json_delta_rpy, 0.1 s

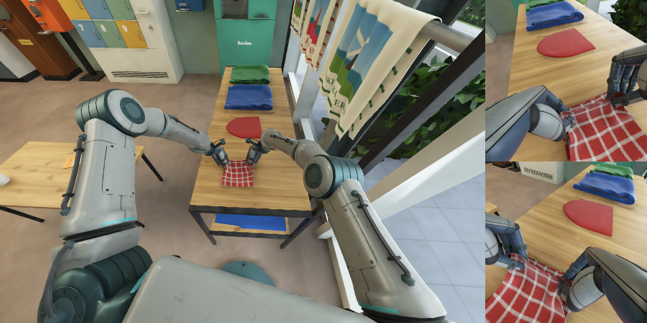R 617 118 822, -42 31 -85, 90 25 -35, 0, tips 17 39 119, 19 53 120, 5 47 123, -13 48 119, -28 50 106. L 584 219 817, -21 -50 -84, -90 -25 37, 0, tips 21 -49 120, 22 -63 123, 6 -48 123, -13 -50 120, -28 -53 107. Camera 123 19 1482, 59 15 -79, 25 -97 0

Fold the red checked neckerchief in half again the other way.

{"right": {"position": {"x": 1.4, "y": 0.9, "z": 0.4}, "grip": 0.20, "thumb": {"thumb_x": -1.0, "thumb_y": -16.5, "thumb_z": 4.1}, "index": {"index_x": 0.7, "index_y": 15.2, "index_z": 2.6}, "middle": {"middle_x": -0.5, "middle_y": 13.1, "middle_z": 0.9}, "ring": {"ring_x": -0.1, "ring_y": 11.3, "ring_z": -0.2}, "little": {"little_x": 1.2, "little_y": 8.3, "little_z": -0.3}}, "left": {"position": {"x": 0.8, "y": 0.4, "z": 0.4}, "grip": 0.17, "thumb": {"thumb_x": -1.7, "thumb_y": 20.8, "thumb_z": 4.9}, "index": {"index_x": 0.3, "index_y": -12.2, "index_z": 1.5}, "middle": {"middle_x": 0.0, "middle_y": -14.9, "middle_z": 1.9}, "ring": {"ring_x": -0.5, "ring_y": -8.8, "ring_z": -0.4}, "little": {"little_x": 0.4, "little_y": -8.7, "little_z": 0.1}}}
